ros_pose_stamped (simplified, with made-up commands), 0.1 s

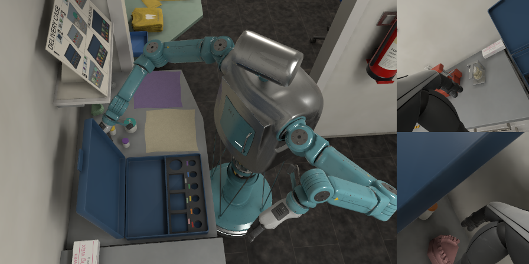R 621 -296 65, 16 3 -99, 97 16 17, 93, tips 15 -7 124, 21 99 126, 4 101 126. L 329 415 419, 0 0 -100, -100 0 0, 96, tips 15 12 123, 21 -106 124, 4 -106 125. Base. Camera 707 585 1454, -30 -45 -84, -86 51 4
right_pose: {position: {x: 0.6213, y: -0.2961, z: 0.0648}, orientation: {x: 0.645, y: 0.760, z: 0.063, w: 0.054}}
right_gripper: {position: 0.0925}
right_thumb: {thumb_x: 0.0149, thumb_y: -0.0075, thumb_z: 0.1244}
right_index: {index_x: 0.0211, index_y: 0.0989, index_z: 0.1264}
right_middle: {middle_x: 0.0041, middle_y: 0.1013, middle_z: 0.1255}
left_pose: {position: {x: 0.3292, y: 0.4154, z: 0.4191}, orientation: {x: -0.707, y: 0.707, z: 0.000, w: 0.000}}
left_gripper: {position: 0.0960}
left_thumb: {thumb_x: 0.0151, thumb_y: 0.0120, thumb_z: 0.1231}
left_index: {index_x: 0.0212, index_y: -0.1056, index_z: 0.1242}
left_middle: {middle_x: 0.0041, middle_y: -0.1062, middle_z: 0.1253}
base: {forward: 0.0000, left: 0.0000, turn_left: 0.000}

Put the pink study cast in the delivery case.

right_pose: {position: {x: 0.6245, y: -0.2956, z: 0.0601}, orientation: {x: 0.646, y: 0.761, z: 0.049, w: 0.043}}
right_gripper: {position: 0.0924}
right_thumb: {thumb_x: 0.0152, thumb_y: -0.0073, thumb_z: 0.1251}
right_index: {index_x: 0.0211, index_y: 0.1009, index_z: 0.1259}
right_middle: {middle_x: 0.0041, middle_y: 0.1010, middle_z: 0.1258}
left_pose: {position: {x: 0.3293, y: 0.4155, z: 0.4190}, orientation: {x: -0.707, y: 0.707, z: 0.000, w: 0.000}}
base: {forward: -0.0001, left: -0.0001, turn_left: 0.000}
